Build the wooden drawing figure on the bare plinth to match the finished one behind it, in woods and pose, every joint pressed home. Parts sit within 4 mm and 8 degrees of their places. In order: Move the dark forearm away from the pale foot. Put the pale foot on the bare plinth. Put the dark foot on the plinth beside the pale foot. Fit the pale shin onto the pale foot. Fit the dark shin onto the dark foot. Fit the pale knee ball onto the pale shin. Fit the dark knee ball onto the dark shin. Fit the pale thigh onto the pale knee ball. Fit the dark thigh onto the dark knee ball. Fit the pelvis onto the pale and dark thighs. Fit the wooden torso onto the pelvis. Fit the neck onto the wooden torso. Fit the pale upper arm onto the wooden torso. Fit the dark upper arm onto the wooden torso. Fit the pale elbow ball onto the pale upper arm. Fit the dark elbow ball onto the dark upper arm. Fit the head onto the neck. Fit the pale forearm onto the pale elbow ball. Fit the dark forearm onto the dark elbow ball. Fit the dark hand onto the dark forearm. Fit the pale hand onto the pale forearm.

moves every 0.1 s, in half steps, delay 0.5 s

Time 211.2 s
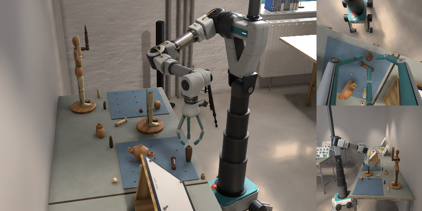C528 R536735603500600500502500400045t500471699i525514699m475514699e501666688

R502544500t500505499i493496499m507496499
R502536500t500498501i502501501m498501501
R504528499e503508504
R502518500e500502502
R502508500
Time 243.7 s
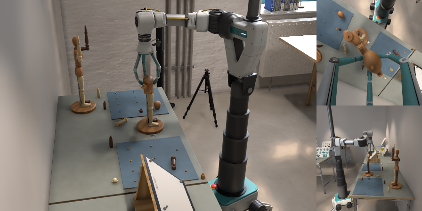C528 R486680659501600498530498404048t500474698i533519700m477515698e485630749

R505518536502480498500
R505518513t501510498i465483489m521498495
Rt501509498i465484489
R504500499t501509498
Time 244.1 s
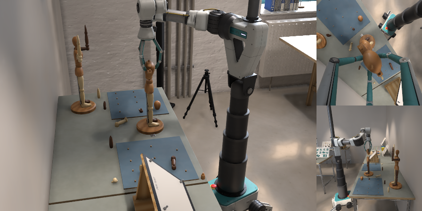C528 R487672677502600498560497420048t500474698i533519700m477515698e490626766

Rt501509498m522498494
hold
hold
R502498500500502500500
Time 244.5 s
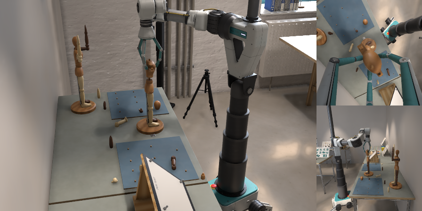C528 R488675682503600498566497425048t500474698i533519700m477515698e492628770

R500504500500506500500
R500506502500508500500
R500506502
R502504500500504500500
R504506499
R504506499
R504508499
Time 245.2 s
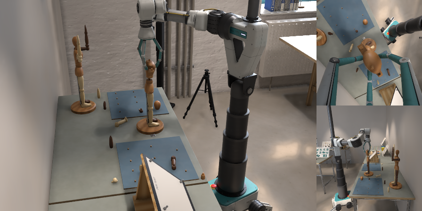C528 R487676682503600498565497424048t500474698i533520700m477515699e492629771

R504510499
R504512499
R504512499
R504510499
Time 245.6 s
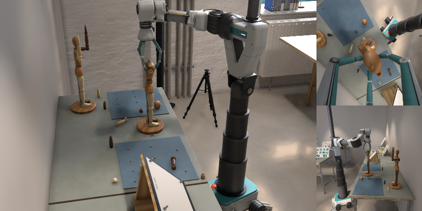C528 R487677682503600498563497422048t500474698i533520700m477515699e492629771

R504512499
R502496500
hold
hold
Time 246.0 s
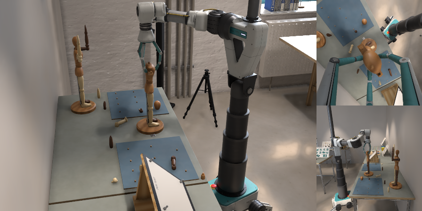C528 R487679682503600498563497422048t500474698i533520700m477515699e492630771

R504496499
hold
hold
Rt501507498i472486492m516496496
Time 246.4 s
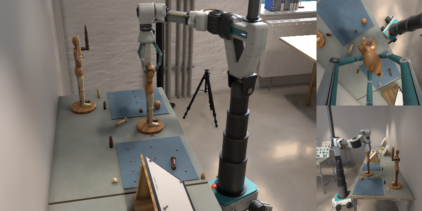C528 R487680682503600498563497422048t500474698i533520700m477515698e492631771

Rt500503500i489495498m507499499
Rt500499500i501500500m500501500
Rt500499500i501501500m499501500
Rt500498500i501501500m499501500
Rt500498500i501501500m498501500
Rt500493500i503502500m495504500
R504498499t500486501i508504500m488507501
Rt500484501i510505500m486507501
Rt500489501i506503500
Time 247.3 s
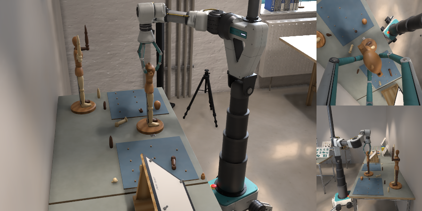C528 R487680682503600498563497422053t500472698i535521700m475516699e492630771

Ri501500500
Rt500498500i498498500
Ri497498500
hold
Rm499500500
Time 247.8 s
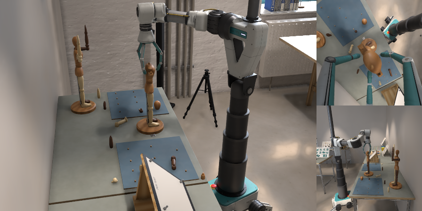C528 R487679682503600498563497422077t500458699i543525700m464522700e492630771

hold
hold
hold
R504496499
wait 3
R504494499
R504476497
R505454495
R510430480e494464479
R518418460e490442461
R531424432e488422441
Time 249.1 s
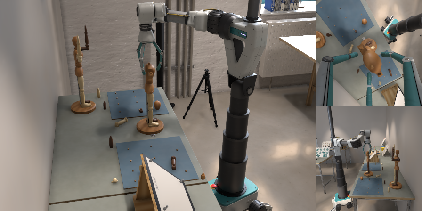C528 R487679682503600498563497422083t500452699i542524700m459524700e492630771

R542440408502498502500e485424417
R551464390
R557484380
R559504378
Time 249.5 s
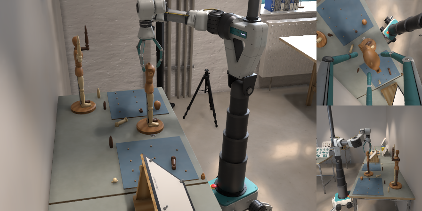C528 R488672681503600498563497422083t500452699i542524700m459524700e491625767

R561516379
R563526381e496494389
R564532383
R564538385498498502500
